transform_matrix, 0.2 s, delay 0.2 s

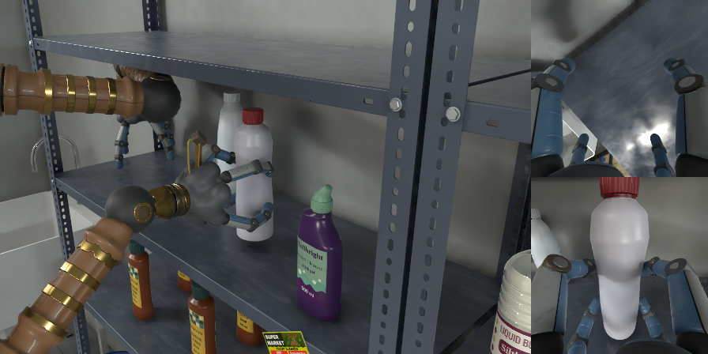R 702 291 138, 66 74 -11, 48 -53 -70, 95, tips 0 -57 178, 53 5 177, 4 58 178, -59 -2 178. L 323 843 36, 12 2 -99, 83 -55 9, 195, tips 0 110 179, 110 0 179, 0 -110 179, -110 0 179. Camera 776 -665 498, -4 94 -34, 100 5 0
right matrix: 0.580 0.476 0.661 0.702 -0.414 -0.527 0.742 0.291 0.702 -0.704 -0.109 0.138; gripper: 0.095; thumb: 0.000 -0.057 0.178; index: 0.053 0.005 0.177; middle: 0.004 0.058 0.178; ring: -0.059 -0.002 0.178
left matrix: 0.547 0.828 0.120 0.323 0.833 -0.553 0.023 0.843 0.085 0.088 -0.992 0.036; gripper: 0.195; thumb: 0.000 0.110 0.179; index: 0.110 0.000 0.179; middle: 0.000 -0.110 0.179; ring: -0.110 0.000 0.179

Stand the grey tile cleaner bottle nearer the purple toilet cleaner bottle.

right matrix: 0.540 0.432 0.722 0.688 -0.465 -0.562 0.684 0.211 0.701 -0.705 -0.103 0.133; gripper: 0.080; thumb: 0.001 -0.035 0.172; index: 0.027 -0.017 0.167; middle: -0.015 0.026 0.167; ring: -0.030 0.018 0.168
left matrix: 0.547 0.828 0.122 0.322 0.832 -0.554 0.025 0.843 0.088 0.087 -0.992 0.036
